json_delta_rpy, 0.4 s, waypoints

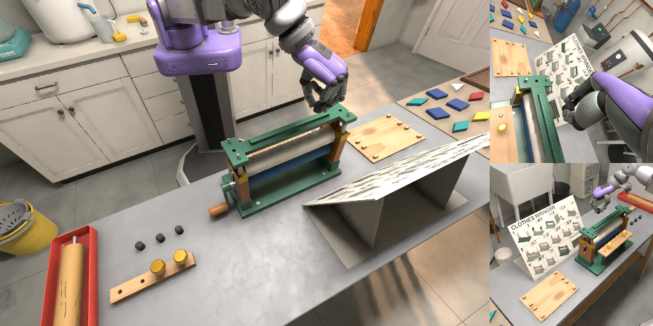R 584 392 295, 1 -1 -100, 42 91 0, 11, tips 15 34 121, 24 59 122, 7 61 123, -8 29 64, -17 31 57. Base. Camera 991 240 586, -65 -4 -76, 2 100 -7

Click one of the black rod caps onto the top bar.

{"arm": {"position": {"x": -29.1, "y": 75.7, "z": -7.9}, "rotation": {"roll": 0.2, "pitch": 0.4, "yaw": 3.1}, "grip": 0.00, "thumb": {"thumb_x": 1.0, "thumb_y": 14.0, "thumb_z": -5.0}, "index": {"index_x": -1.2, "index_y": -6.5, "index_z": -1.7}, "middle": {"middle_x": -0.7, "middle_y": -10.7, "middle_z": -4.8}, "ring": {"ring_x": -0.2, "ring_y": 0.2, "ring_z": -1.0}, "little": {"little_x": 0.5, "little_y": 0.1, "little_z": 0.6}}}
